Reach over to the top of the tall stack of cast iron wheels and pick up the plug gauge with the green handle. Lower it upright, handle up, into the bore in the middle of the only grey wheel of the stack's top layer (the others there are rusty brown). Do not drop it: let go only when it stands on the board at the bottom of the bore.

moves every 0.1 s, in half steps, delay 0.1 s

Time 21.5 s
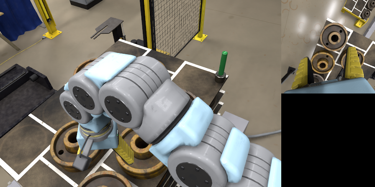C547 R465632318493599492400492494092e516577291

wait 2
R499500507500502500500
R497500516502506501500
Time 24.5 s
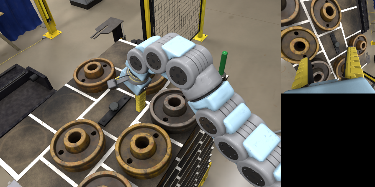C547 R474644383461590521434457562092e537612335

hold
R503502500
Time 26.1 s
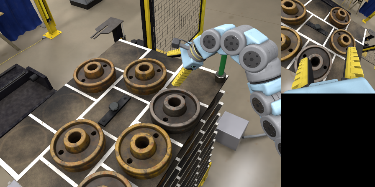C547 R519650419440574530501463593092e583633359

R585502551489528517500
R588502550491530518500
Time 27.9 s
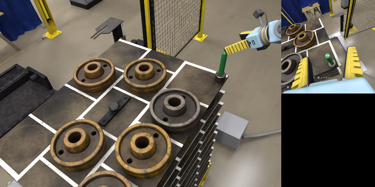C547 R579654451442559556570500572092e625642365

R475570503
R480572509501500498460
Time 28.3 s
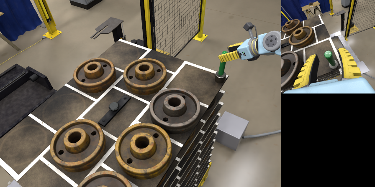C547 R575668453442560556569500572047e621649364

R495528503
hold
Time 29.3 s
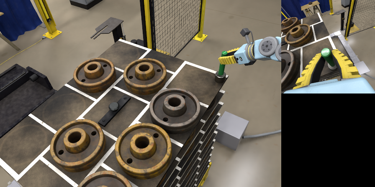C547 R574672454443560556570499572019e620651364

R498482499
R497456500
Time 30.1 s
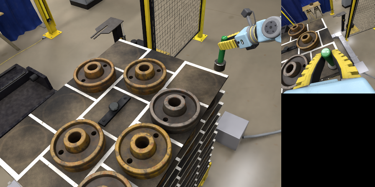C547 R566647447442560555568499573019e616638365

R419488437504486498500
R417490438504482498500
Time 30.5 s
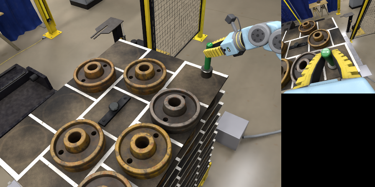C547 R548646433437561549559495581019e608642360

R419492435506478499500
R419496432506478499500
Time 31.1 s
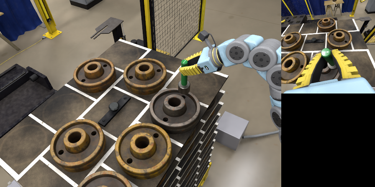C547 R522646411430559539541489591019e593646353

R447508460
R469512475502496501500
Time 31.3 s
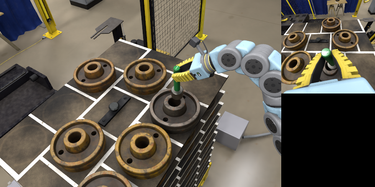C547 R515647406429559537539489592019e588648350

R489506491
R497496497
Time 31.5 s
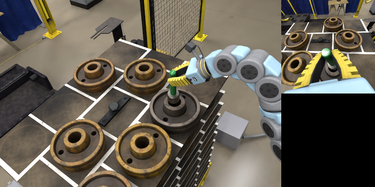C547 R514649405428559537538489592019e587650349

hold
hold
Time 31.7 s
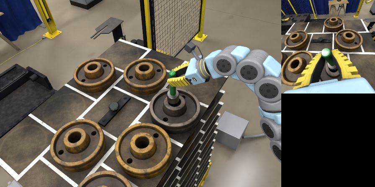C547 R514649405428559537538488592019e587649349

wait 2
R500494503
hold
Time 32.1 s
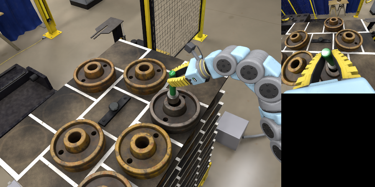C547 R514649405428559537538488592019e587649349

hold
hold
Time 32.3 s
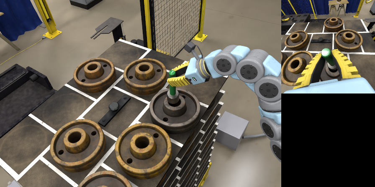C547 R514649405428559537538488592019e587649349

R506498499
R510502498
R508504499
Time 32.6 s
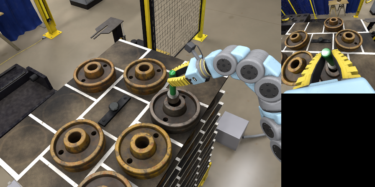C547 R515649405428559537538488592019e588650349

R503504500
R500504500
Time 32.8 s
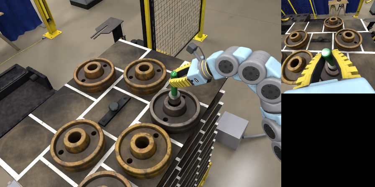C547 R515650404428559537538488592019e589651349

R500504500
R500502500
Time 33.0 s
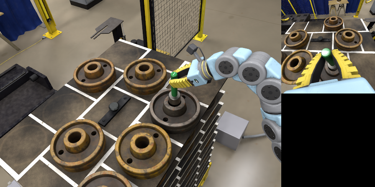C547 R515651404428559537538488592019e589651348

R500500497
R499498494
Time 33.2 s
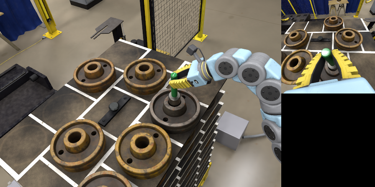C547 R515651404428559537538488592019e589652348

R499498494
R498500496
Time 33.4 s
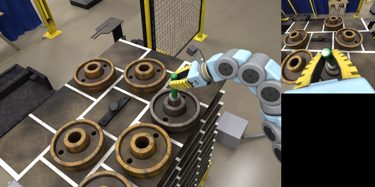C547 R515651404428559537538488592019e589652348

R500502497
R500502500497500500500
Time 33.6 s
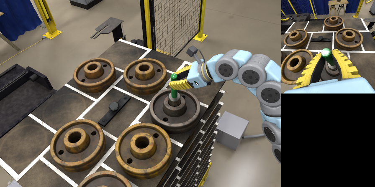C547 R515652403428559537538488592019e589653347

R500504503493500502500
R501506511489500501500
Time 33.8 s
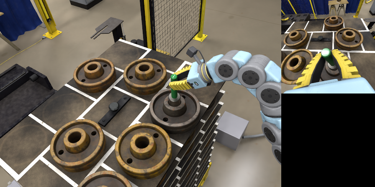C547 R515652404428559537538489592019e589653348

R501506514489500501500
R502498510493500502500
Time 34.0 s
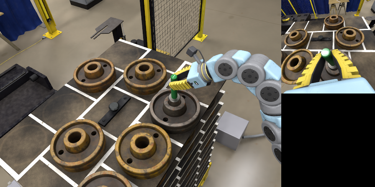C547 R515654405428561534538493592019e589652349

hold
R500494500
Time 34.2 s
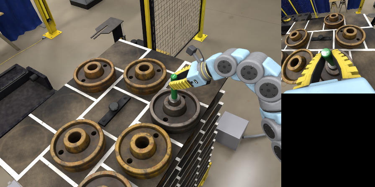C547 R516654406428561533538495592019e589651350

hold
hold
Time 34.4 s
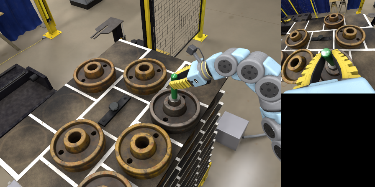C547 R516654406428561533538495592019e589651350

hold
R501508506494500501500
R501522511489500501500
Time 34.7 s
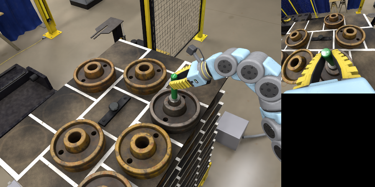C547 R516654406428561533538495592019e589651350

R504536508
R502546501
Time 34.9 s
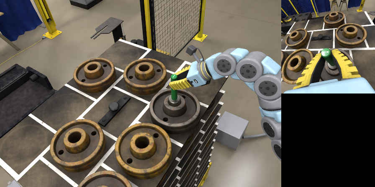C547 R516658407427562530538499593019e590653351

R501550498
R500544500
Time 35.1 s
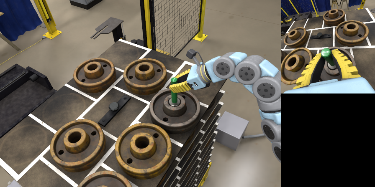C547 R516664407427562530538499593019e590657349

R501536498
R501526498
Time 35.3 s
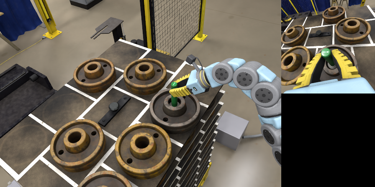C547 R516669407427562530538499593019e590660348

R500514500
R500504500
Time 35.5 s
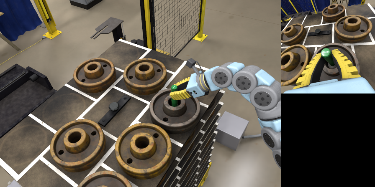C547 R516672407427562530538499593019e590661347

hold
hold
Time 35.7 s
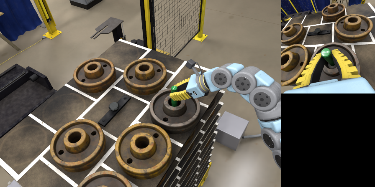C547 R516672407427562530538499593019e591661347

R500496500
hold
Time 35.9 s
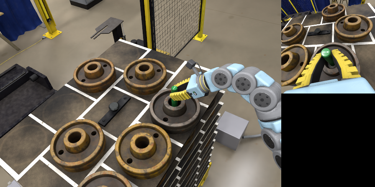C547 R516672407427562530538499593019e591661347

hold
hold
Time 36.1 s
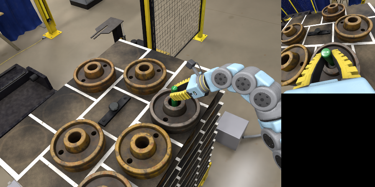C547 R516672407427562530538499593019e590661347

R500500500500500500522
hold
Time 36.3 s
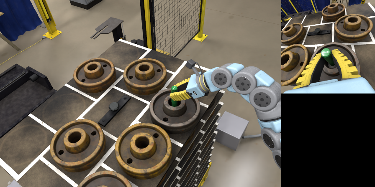C547 R516672407427562530538499593019e590661347

hold
hold
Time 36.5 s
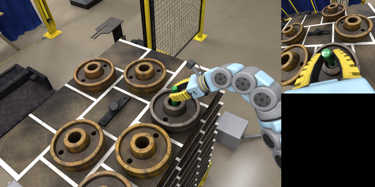C547 R516671407427562530538499593036e590661347

R504494498500500500540
R515474494500500500540
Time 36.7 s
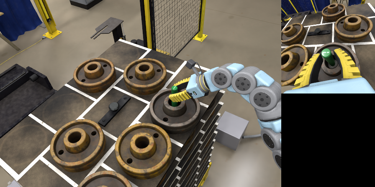C547 R516671407427562530538499593048e591661347

R527452489500500500540
R538432487500500500525
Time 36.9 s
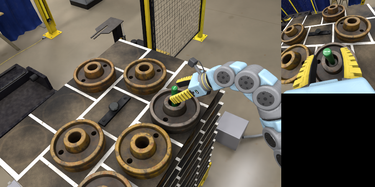C547 R519666406427562531538499592086e593659348

R543426486497500500500
R537432489
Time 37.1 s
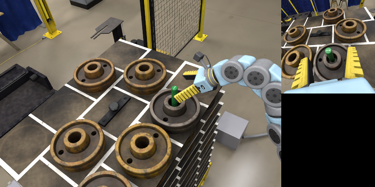C547 R524657404427561531539499592092e596655349

R526454490
R512478494
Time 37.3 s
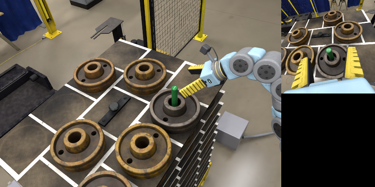C547 R527652403427561531539499592092e597652350

hold
hold
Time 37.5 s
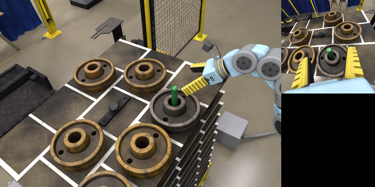C547 R527651402427562530538500592092e598652350

hold
hold
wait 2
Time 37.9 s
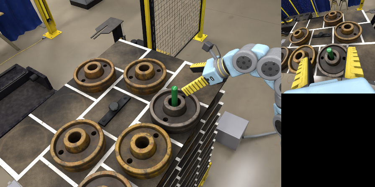C547 R527651402427562530538500592092e598651351

R500502500
hold
hold
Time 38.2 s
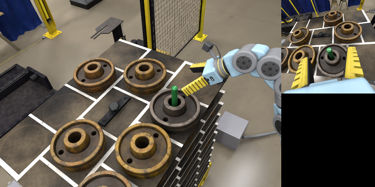C547 R527651402427562530538500592092e598652350

hold
hold
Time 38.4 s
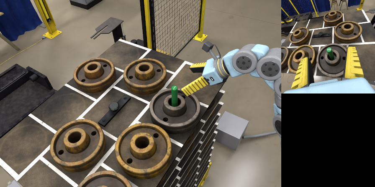C547 R527651402427562530538500592092e598652350

hold
hold
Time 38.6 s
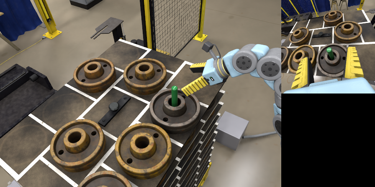C547 R527651402427562530538500592092e598652350

hold
hold
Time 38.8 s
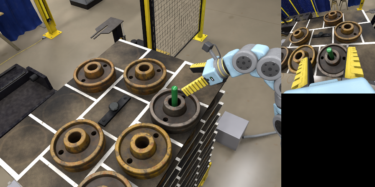C547 R527651402427562530538500592092e598652350

hold
hold
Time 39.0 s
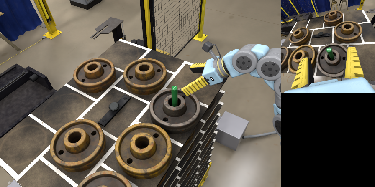C547 R527651402427562530538500592092e598652350

done
